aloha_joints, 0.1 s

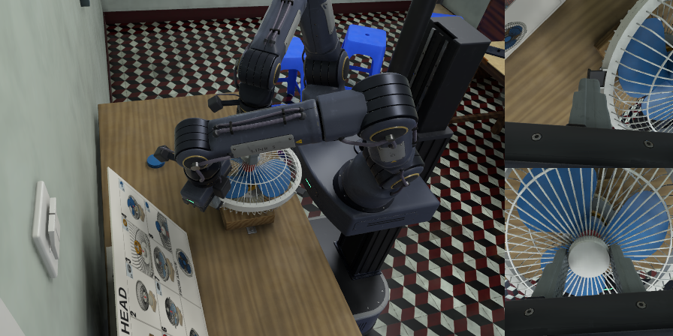R joints -47 39 1 86 -15 71 54, 376 95 1006, 0 0 -100, 1 -100 0, 43. L joints 8 32 14 79 -14 82 -34, 485 209 983, -21 -22 -95, -66 -69 30, 0. Torso joints 479. Base. Camera 623 794 1678, -25 -67 -70, -96 27 9
[0.146, 0.567, 0.245, 1.381, -0.242, 1.440, -0.587, 0.00, -0.822, 0.673, 0.020, 1.506, -0.259, 1.237, 0.950, 0.39, 0.479, 0.000, 0.000, 0.000]

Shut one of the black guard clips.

[0.148, 0.575, 0.248, 1.390, -0.243, 1.421, -0.597, 0.00, -0.823, 0.673, 0.019, 1.505, -0.259, 1.239, 0.951, 0.20, 0.479, 0.000, 0.000, 0.000]
